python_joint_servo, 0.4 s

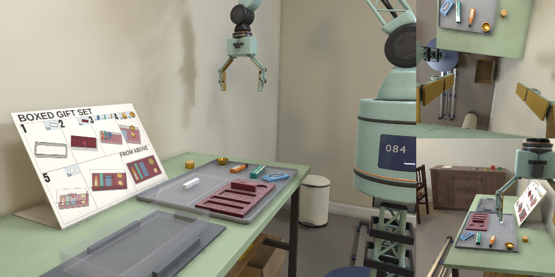R joints 96 29 117 0 35 -96, -35 -652 297, 0 0 -100, 0 -100 0, 176. Torso joints 221. Base. Camera 1322 -53 328, -85 -49 -17, -50 87 -1
arm.servo_j([1.670, 0.500, 2.039, 0.001, 0.603, -1.671])
arm.gripper.move(0.176)
torso.move(0.221)
base.move(0.000, 0.000, 0.000)

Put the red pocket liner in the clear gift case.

arm.servo_j([1.650, 0.498, 2.059, 0.000, 0.584, -1.607])
arm.gripper.move(0.136)
